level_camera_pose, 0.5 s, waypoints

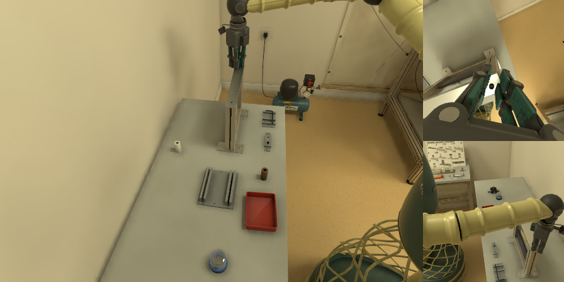R 88 540 1003, 0 100 0, 77 0 64, 19. Base. Camera 799, -2 71 71, 100 3 0
R522635501500600500577500564019 B500500500

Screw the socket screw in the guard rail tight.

R522635500500600500563500578019
